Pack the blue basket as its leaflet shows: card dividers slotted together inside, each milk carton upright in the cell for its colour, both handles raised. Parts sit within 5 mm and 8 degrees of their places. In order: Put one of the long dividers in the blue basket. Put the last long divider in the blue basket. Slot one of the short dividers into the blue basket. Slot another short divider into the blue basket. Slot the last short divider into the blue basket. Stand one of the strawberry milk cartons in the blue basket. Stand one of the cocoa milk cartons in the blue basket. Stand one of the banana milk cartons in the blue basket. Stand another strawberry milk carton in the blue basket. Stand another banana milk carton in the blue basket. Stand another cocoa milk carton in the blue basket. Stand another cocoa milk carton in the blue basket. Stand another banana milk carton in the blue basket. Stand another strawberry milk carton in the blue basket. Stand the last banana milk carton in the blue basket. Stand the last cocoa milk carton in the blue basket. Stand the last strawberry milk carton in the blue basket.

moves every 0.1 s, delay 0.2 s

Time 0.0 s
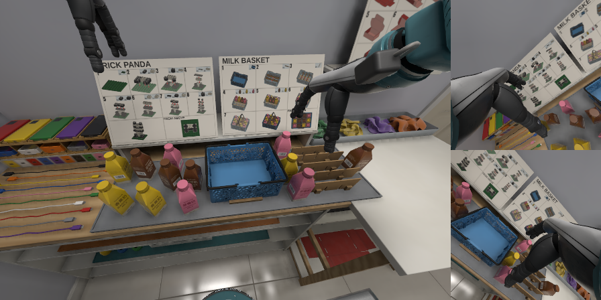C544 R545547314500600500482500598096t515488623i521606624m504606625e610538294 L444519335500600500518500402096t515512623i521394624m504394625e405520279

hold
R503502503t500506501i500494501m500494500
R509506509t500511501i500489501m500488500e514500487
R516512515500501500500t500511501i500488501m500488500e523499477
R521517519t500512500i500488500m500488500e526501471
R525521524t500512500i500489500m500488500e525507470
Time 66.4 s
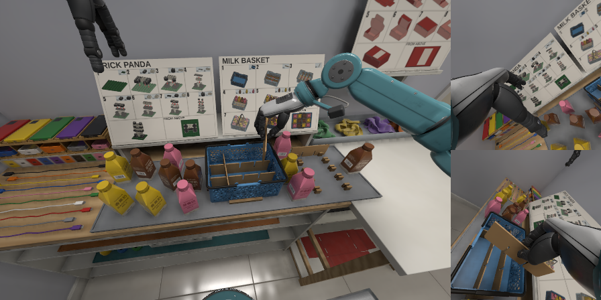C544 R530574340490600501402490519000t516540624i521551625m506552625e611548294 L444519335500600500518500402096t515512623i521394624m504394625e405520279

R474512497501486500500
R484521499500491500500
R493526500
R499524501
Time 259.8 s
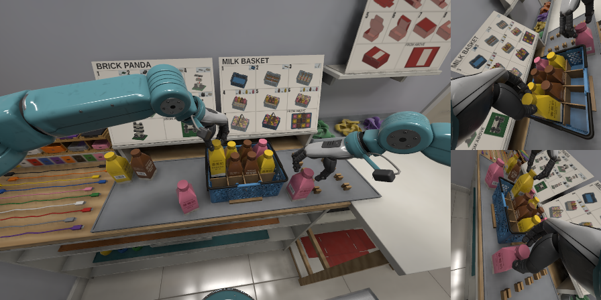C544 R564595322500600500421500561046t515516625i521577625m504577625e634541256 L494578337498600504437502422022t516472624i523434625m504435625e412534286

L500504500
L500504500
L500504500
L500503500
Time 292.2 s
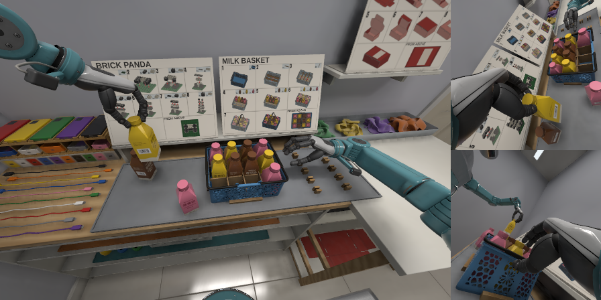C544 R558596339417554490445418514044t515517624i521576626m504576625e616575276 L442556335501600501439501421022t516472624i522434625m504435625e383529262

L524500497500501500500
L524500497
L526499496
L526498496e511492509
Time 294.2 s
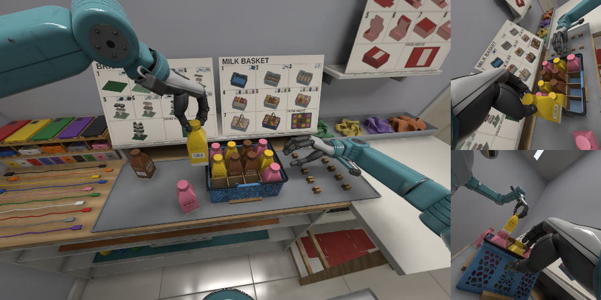C544 R558597339417555490445418514044t515517624i521576626m504576625e616576276 L481556331500600500437500422022t516472624i522434625m504436625e402522278

L525499496
L526499496
L527500497
L526500497
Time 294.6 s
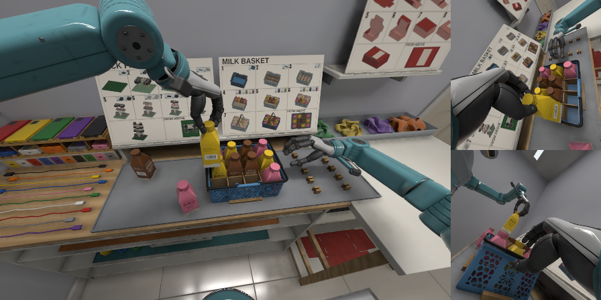C544 R558597339417555490445418514044t515517624i521576626m504576625e616576276 L491556330500600500437500423022t516472624i522434625m504436625e409521282

L525499496501501499500e519494506
L525498497e520494505
L526498498e522495505
L526499497500501500500
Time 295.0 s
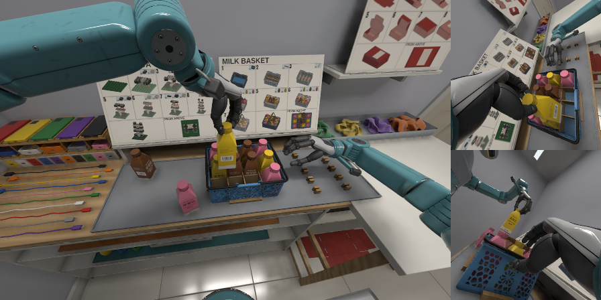C544 R558596339417555490445418514044t515517624i521576626m504576625e616575276 L502556328501600501436501423022t516472624i522434625m504436625e417519285

L525499496
L524499496
L523499497
L523500497
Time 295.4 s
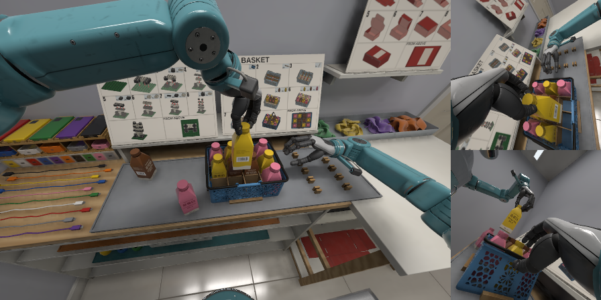C544 R558596339417554490445418514044t515517624i521576626m504576625e616575276 L513556327501600500435501424022t516472624i522434625m504436625e427517287

L522502497
L517508498500501500500
L511514499
L505516500
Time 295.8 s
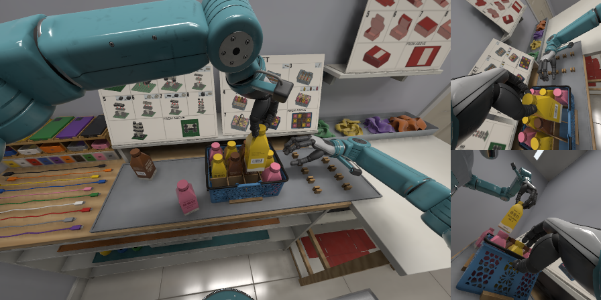C544 R558596339417555490445418514044t515517624i521576626m504576625e616575276 L523556326501600500435501424022t516472624i522434625m504436625e435517288

L501515499e499504501
L500512499
L500508499
L500505500
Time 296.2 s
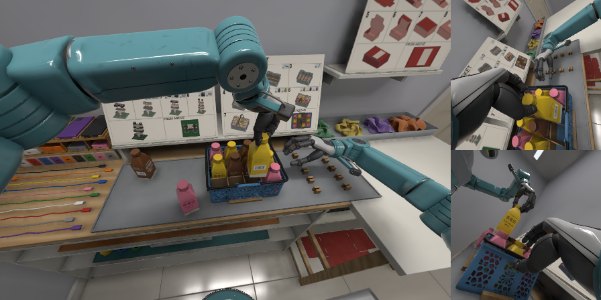C544 R558597340417554490445418514044t515517624i521576626m504576625e616576276 L525564326500600500435501424022t516472624i522434625m504436625e438520289

hold
hold
hold
L500500500500499500500
L500502500501499500500
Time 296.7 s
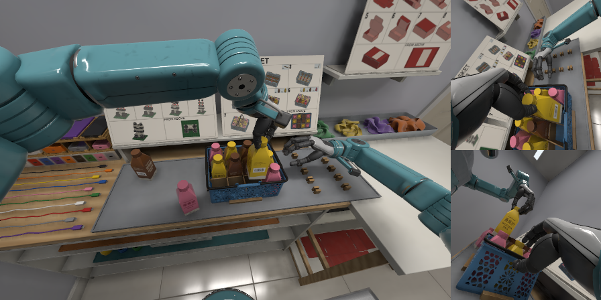C544 R558597340417554490445418514044t515517624i521576626m504576625e616576276 L525566326501600500435501424022t516472624i522434625m504436625e437521290

L500503499502498501500
L500503499501497501500t501473490
L501504499501498500500
L501507499501498500500
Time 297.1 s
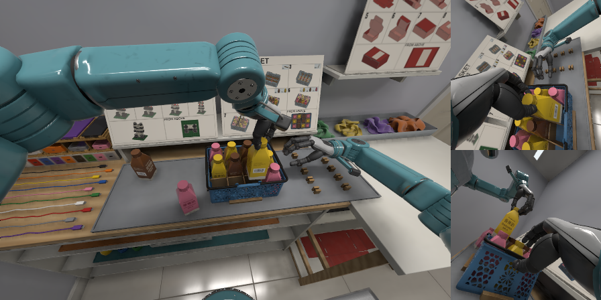C544 R558597340417555490445418514044t515517624i521576626m504576625e616576276 L525567326500600502436501423022t516472624i522434625m504436625e438521290

L500509500
L500509500
L500509500
L500509500
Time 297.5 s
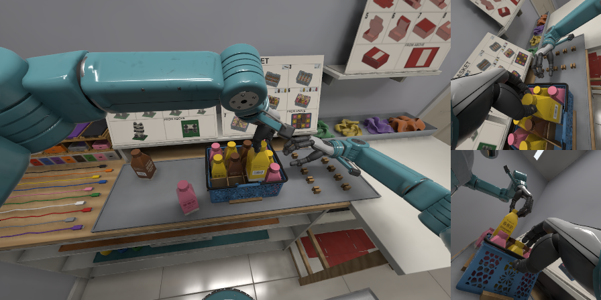C544 R558597340417555490445418514044t515517624i521576626m504576625e616576276 L525570326500600503438502421022t515472624i522434625m504435625e438522290

L500509499
L501509499
L500507499
L500506499
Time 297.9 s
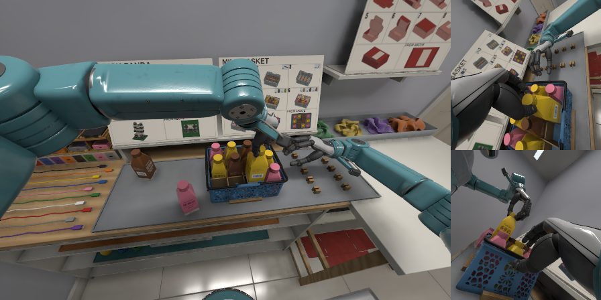C544 R558597340417555490445418514044t515517624i521576626m504576625e616576276 L525574326500600503438502421022t515472624i522434625m504435625e438524290

L500505499
L501504500
hold
hold
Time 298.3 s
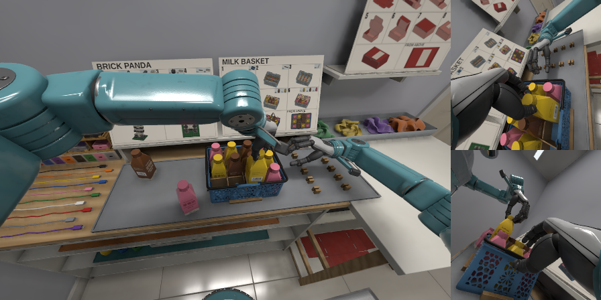C544 R558597340417555490445418514044t515517624i521576626m504576625e616576276 L525577326500600503438502421022t515472624i522434625m504435625e438526291

hold
L500499499
L500500499499499500500
L499501500
L499502500
L499503500e500498500
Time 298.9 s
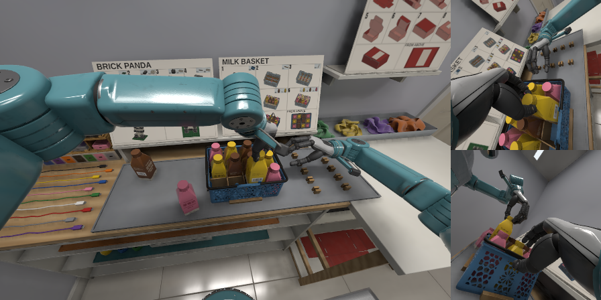C544 R558597340417554490445418514044t515517624i521576626m504576625e616576276 L525578325500600502439502421022t515472624i522434625m504435625e438526291

L500502499
L500502499
L500502499e500507501
L500503500e499511502
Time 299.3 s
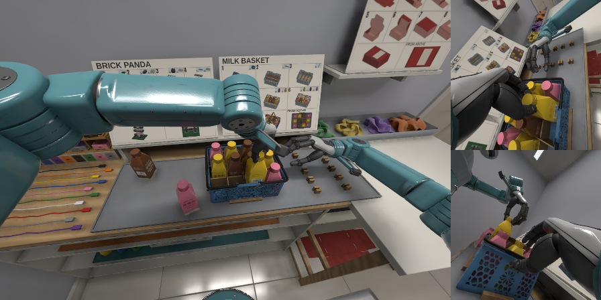C544 R558596339417554490445418514044t515517624i521576626m504576625e616575276 L525579325499600502439501421022t515472624i522434625m504435625e438526291

L500502500e499510502
hold
L500499500
hold
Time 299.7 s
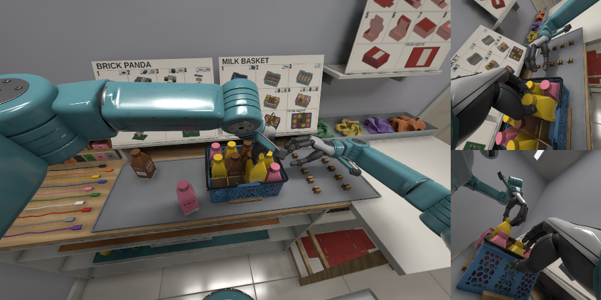C544 R558596339417555490445418514044t515517624i521576626m504576625e616575276 L525580325500600502439501421022t515472624i522434625m504435625e438529291

hold
L500502500
L501504500
L501506500
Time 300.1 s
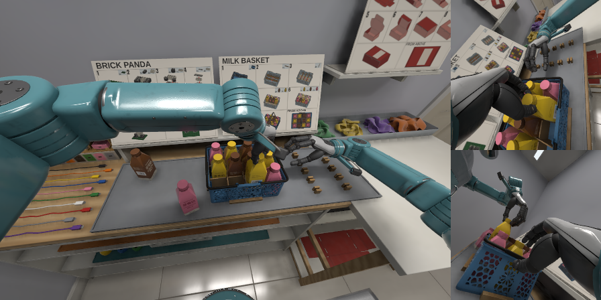C544 R558596339417554490445418514044t515517624i521576626m504576625e616575276 L525580325500600502439501421022t515472624i522434625m504435625e438529291

L500508500501499500500
L500509500
L500510499e501512501
L501511499t503473490e500517502
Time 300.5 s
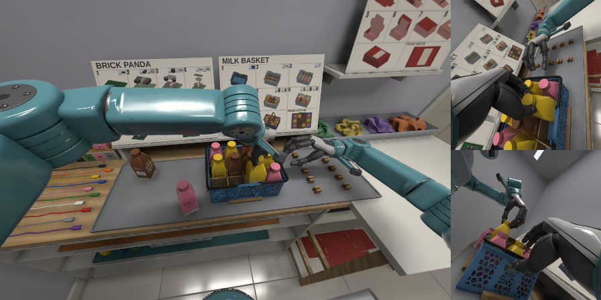C544 R558596339417554490445418514044t515517624i521576626m504576625e616575276 L525583325499600503439502420022t515472624i522434625m504435625e438531292

L500512499e500516502
L500513500
L499511500
L499510500
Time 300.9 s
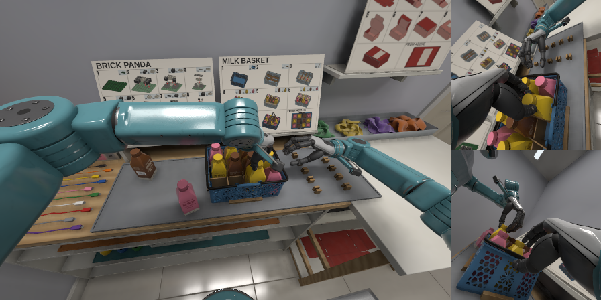C544 R558596339417554490445418514044t515517624i521576626m504576625e616575276 L525588325499600503440502420022t516472624i522434625m504435625e438537292

L499508501
L500506501
L500504500e501508500
Le501507500
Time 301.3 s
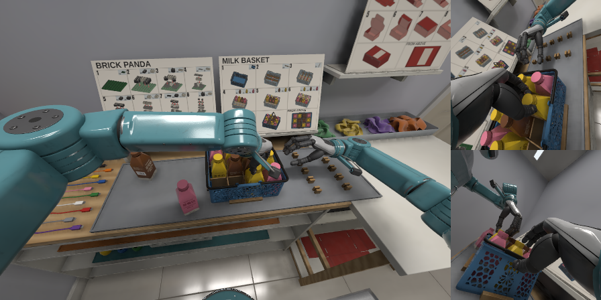C544 R558596339417555490445418514044t515517624i521576626m504576625e616575276 L525592325500600503440502420022t516472624i522434625m504435625e438539292

hold
hold
hold
L500501500t502479493i499514495m500509496
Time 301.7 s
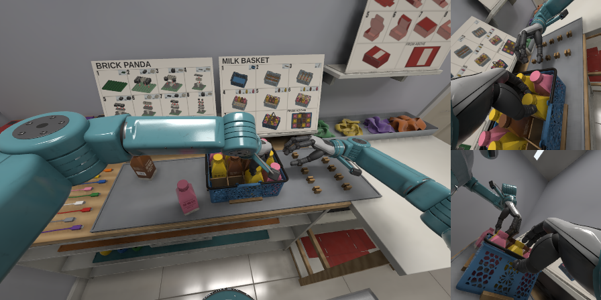C544 R558596339417554490445418514044t515517624i521576626m504576625e616575276 L525593325499600503440502420022t516472624i522434625m504436625e438542292

Lt501493498i499505499m500503499
Lt500501500i500499500m500499500
Lt500501500m500498500
Lt500501500i500498500m500498500
Lt500502500i500498500m500498500
Lt500506500i500494500m500494500
Lt499509500i500490500m500491500
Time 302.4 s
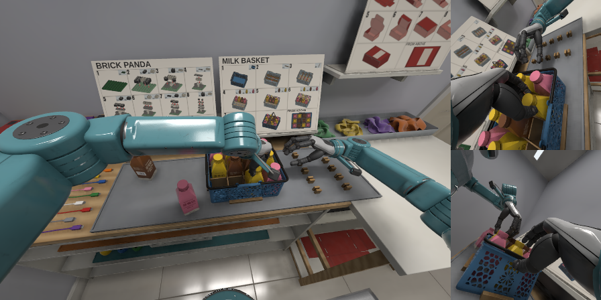C544 R558596339417554490445418514044t515517624i521576626m504576625e616575276 L525594325499600503440502420027t516475624i522432625m504433625e438542292

Lt499507500i499493500
Li499497500
Lt500501500
Li500501500
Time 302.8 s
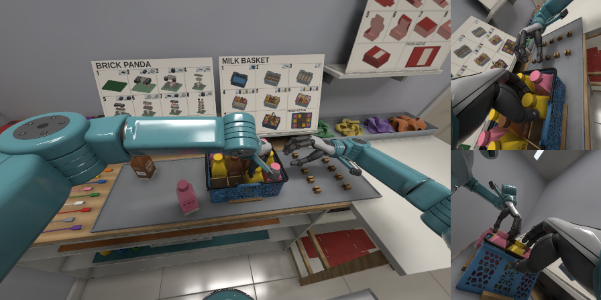C544 R558596339417554490445418514044t515517624i521576626m504576625e616575276 L525594325499600503440502420044t515483624i521423625m504425625e438542292

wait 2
L500491500t500501500i500498500m500498500
L500482500
L499473500
L495469500
L482474504500501500500
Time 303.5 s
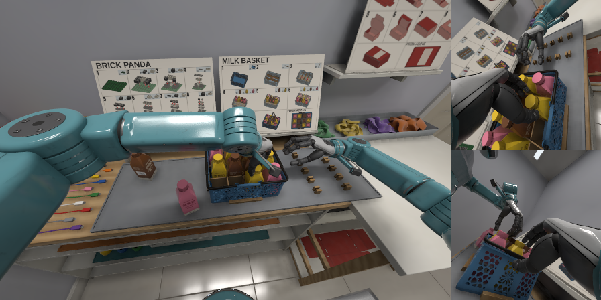C544 R558596339417554490445418514044t515517624i521576626m504576625e616575276 L525590325500600503440502420046t515483624i521423625m504423625e438540292

L467484508499503500500
L456493510499504500500e460497493
L452499509499504500500
L451501508500504500500
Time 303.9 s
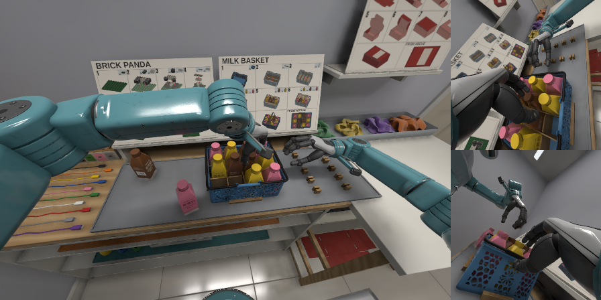C544 R558596339417554490445418514044t515517624i521576626m504576625e616575276 L520580326500600503439502421047t515484624i521422625m504422625e431536292

L451502507499505500500
L452501508499505500500
L452499510499504500500
L451500509500504501500e467502481
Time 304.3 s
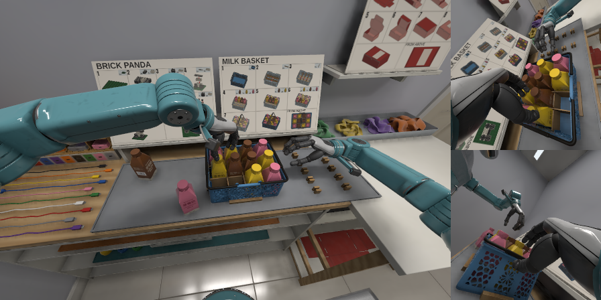C544 R558596339417554490445418514044t515517624i521576626m504576625e616576276 L497580330500600502433502426047t515484624i521422625m504422625e412537286

L450502508500504501500e469502480
L451501509499504500500e472504480
L450499510499504500500e476505481
L450499510499505500500e478504481
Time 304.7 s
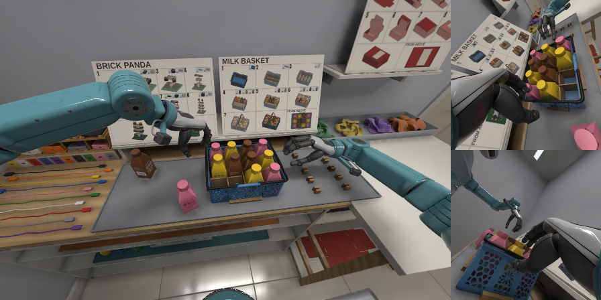C544 R558596339417554490445418514044t515517624i521576626m504576625e616576276 L477580334500600502429501430047t515484624i521422625m504422625e398539278

L450501508499505500500
L451501509499504500500
L452500511500504501500
L453500510500504501500
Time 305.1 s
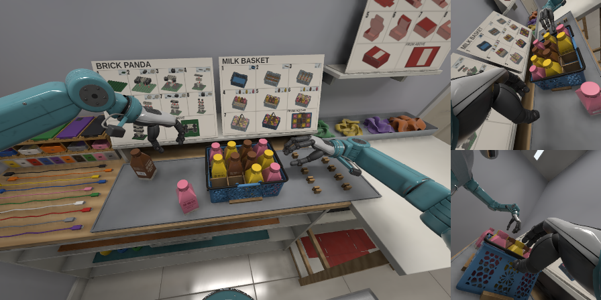C544 R558596339417554490445418514044t515517624i521576626m504576625e616575276 L455580338501600501424501435047t515484624i521422625m504422625e388541270

L453501508500504500500
L452503508500505500500
L455507508499504500500e497501496
L470516505499502501500
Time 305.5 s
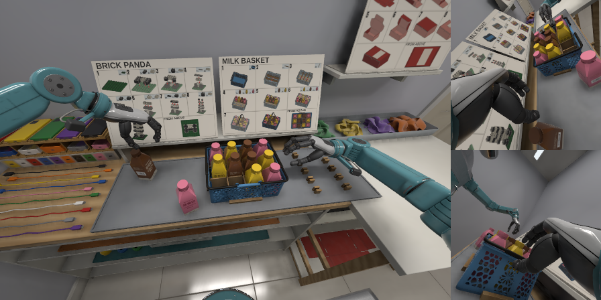C544 R558596339417554490445418514044t515517624i521576626m504576625e616575276 L435580342501600501420501440047t515484624i521422625m504422625e384544265

L487522502500501501500
L497523501
L499519501
L500512500
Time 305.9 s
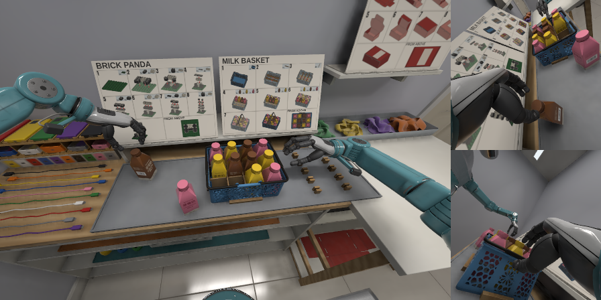C544 R558596339417554490445418514044t515517624i521576626m504576625e616575276 L422586344501600500418500443047t515484624i521422625m504422625e383546264

L500508500
L500506500
L500507500
L500507500
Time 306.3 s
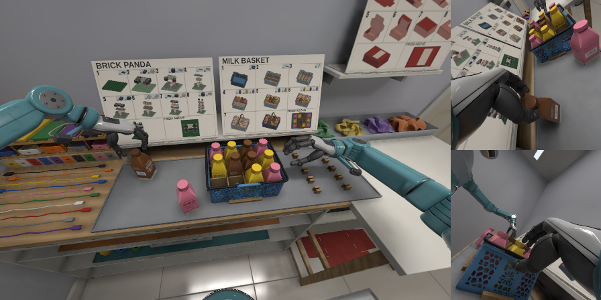C544 R558596339417555490445418514044t515517624i521576626m504576625e616575276 L422592344500600500418500443047t515484624i521422625m504422625e383548264

L499505500
L499503500
L500501500
hold
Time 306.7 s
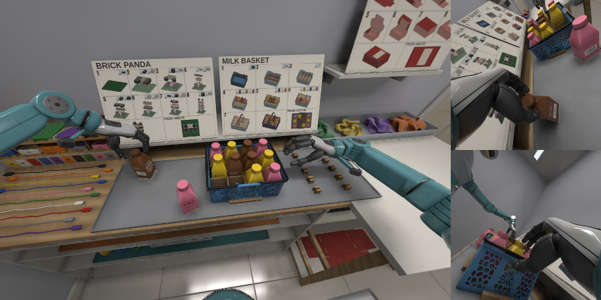C544 R558596339417555490445418514044t515517624i521576626m504576625e616575276 L422594344500600500418500443047t515484624i521422625m504422625e383550264

hold
Lt500495500i500505500m500505500
hold
Lt500495500i500505500
Lt500496500i500505500m500505500
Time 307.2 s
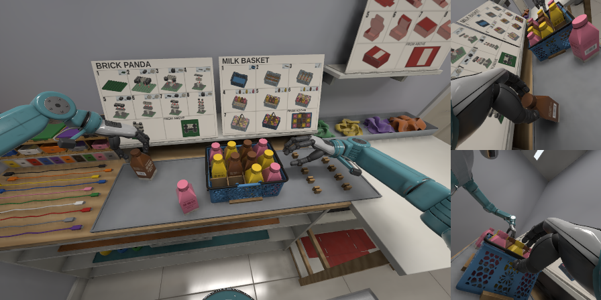C544 R558596339417554490445418514044t515517624i521576626m504576625e616575276 L422595344500600500418500443045t515483624i521423625m504423625e383550264

Lt500496500i500504500
Lt500496500i500505500m500504500
Lt500496500i500504500m500504500
Lt500496500i500504500m500504500
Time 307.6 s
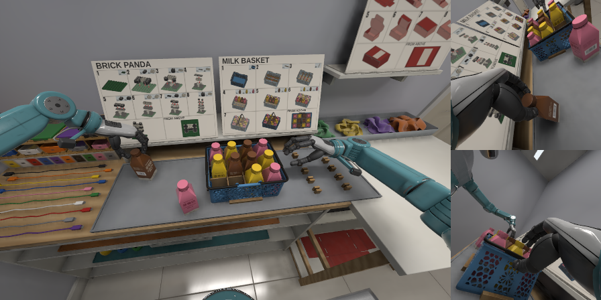C544 R558596339417554490445418514044t515517624i521576626m504576625e616575276 L422595344500600500418500443033t515477624i521430625m504430625e383550264

Lt500496500i500499500m500504500
Lt500501500i500499500m500505500
Lt500495499i500504499m500501500
Lt501484496i500512497m500504498
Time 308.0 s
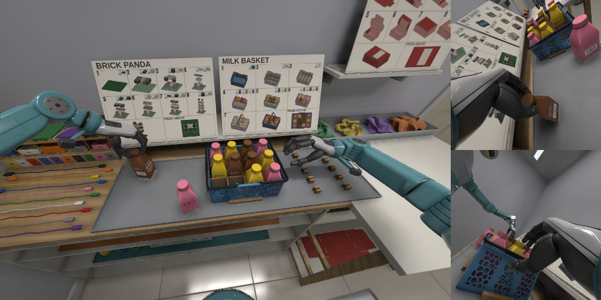C544 R558596339417554490445418514044t515517624i521576626m504576625e616575276 L422595344500600500418500443027t515474625i521431626m504434625e383550264

Lt501482495i500512497
Lt502480494i499513496m501506497
Lt502479493i499514496
L500497500t502479493i499515496m501508497
L500492499t502478493
L500485500t502477492i499517495m500509497
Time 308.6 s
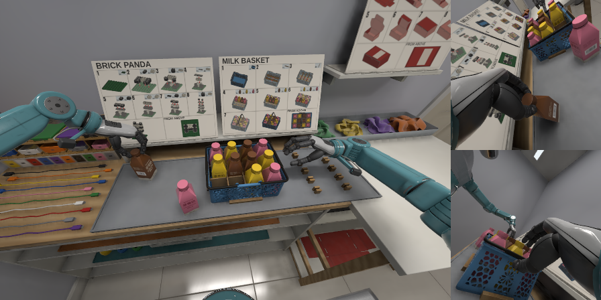C544 R558596339417554490445418514044t515517624i521576626m504576625e616575276 L422595344500600500418500443023t515472624i521433625m504434625e383550264

L500479500t502474491i498518494
L501475500t503472489i498520493m500510496
L502472500
L502472500
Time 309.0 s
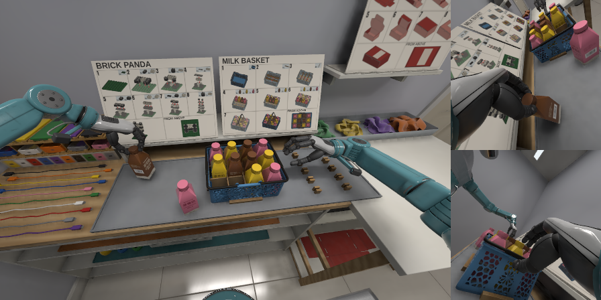C544 R558596339417554490445418514044t515517624i521576626m504576625e616575276 L422590344500600500418500443023t515472624i522434625m504435625e383548264

L501471500e501485502
L500470500e502484502
L500468499e503485502
L501468499e503485503
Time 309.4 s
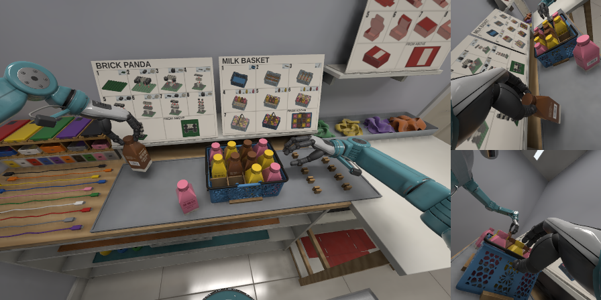C544 R558596339417554490445418514044t515517624i521576626m504576625e616575276 L422578344500600500418500443023t515471624i521433625m503435625e383543265

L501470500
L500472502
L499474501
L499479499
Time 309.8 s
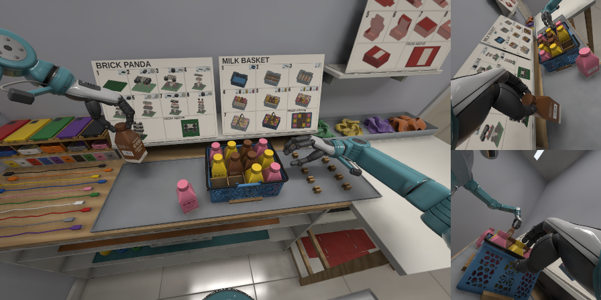C544 R558596339417554490445418514044t515517624i521576626m504576625e616575276 L422565344500600500418500443023t515471624i521433625m503435625e385536266

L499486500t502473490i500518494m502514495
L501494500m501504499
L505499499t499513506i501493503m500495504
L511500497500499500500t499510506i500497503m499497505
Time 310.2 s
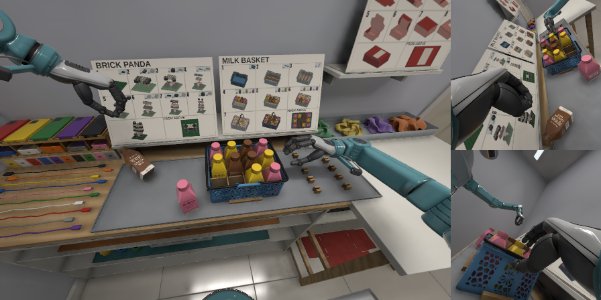C544 R558596339417554490445418514044t515517624i521576626m504576625e616575276 L422556344500600500418500443000t517455619i520446622m504443622e386532268

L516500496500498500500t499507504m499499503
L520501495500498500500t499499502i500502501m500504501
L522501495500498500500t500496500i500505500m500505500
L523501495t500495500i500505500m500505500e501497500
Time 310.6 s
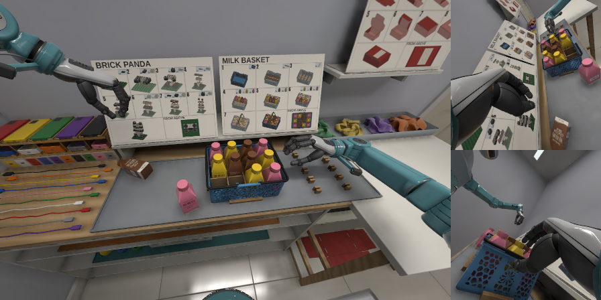C544 R558596339417554490445418514044t515517624i521576626m504576625e616575276 L426555343500600500419500442007t515463624i521442625m504442625e386532267

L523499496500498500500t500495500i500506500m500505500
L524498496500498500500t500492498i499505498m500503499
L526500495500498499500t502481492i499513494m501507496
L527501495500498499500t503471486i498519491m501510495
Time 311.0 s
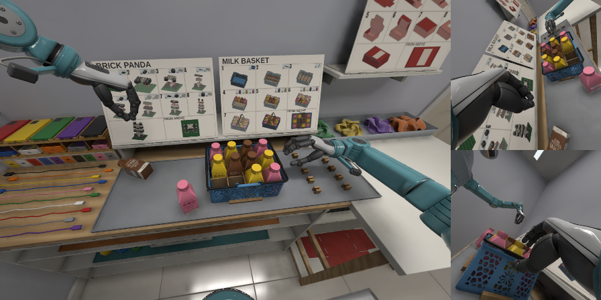C544 R558596339417554490445418514044t515517624i521576626m504576625e616575276 L434556341500600500420500440000t515459624i521446626m504447626e387532268

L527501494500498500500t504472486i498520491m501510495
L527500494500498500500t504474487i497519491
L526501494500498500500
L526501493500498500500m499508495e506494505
